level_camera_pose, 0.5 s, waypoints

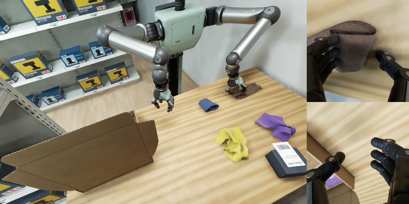R -16 620 507, 0 100 0, 99 0 -16, 45, tips 0 -32 145, 23 31 147, 0 31 147, -23 30 147. L 522 773 724, 39 92 -1, -92 39 2, 62, tips 0 40 145, 23 -39 146, 0 -39 147, -23 -39 146. Base. Camera 805, -9 74 66, 99 12 0
R496655377500600500599500484045t500500500i500500500m500500500r500500500 L630693431539592499408539502062t500500500i500500500m500500500r500500500 B500500500

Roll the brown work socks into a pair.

Rt500501500i500499500r500499500 L633695431549587499413549502044t500487498i500508499m500508499r500508499
